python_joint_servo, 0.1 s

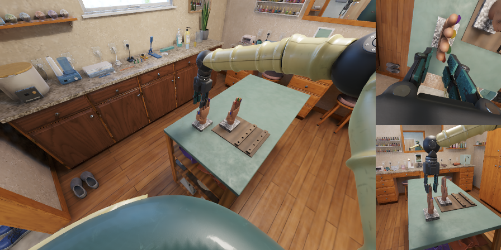R joints 116 -16 66 73 -55 -67 -97, 649 410 215, 0 7 -100, -10 -99 -7, 34. Torso joints 655. Base. Camera 113 52 684, 54 45 -72, 64 -77 0
arm.servo_j([2.022, -0.272, 1.160, 1.281, -0.957, -1.166, -1.693])
arm.gripper.move(0.034)
torso.move(0.655)
base.move(0.000, 0.000, 0.000)

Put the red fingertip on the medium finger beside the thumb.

arm.servo_j([2.053, -0.261, 1.179, 1.276, -0.934, -1.195, -1.705])
